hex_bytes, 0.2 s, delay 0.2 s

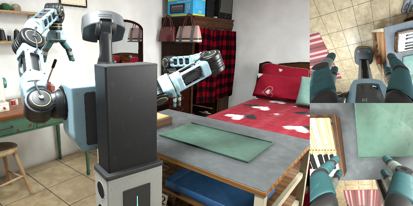R 80 336 1448, 0 100 1, 72 1 -70, 96, tips 19 -57 131, 19 55 131, -19 56 131, -19 -55 132. L -463 91 1313, 0 100 0, 83 0 56, 112, tips 19 66 131, 19 -66 131, -19 -66 131, -19 66 131. Base. Camera 520, 0 23 97, 100 0 0

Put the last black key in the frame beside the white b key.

8007FC801800800800106800800800800800800800800800800800800804800802800800800000800800800800800800800800800800800800800800800
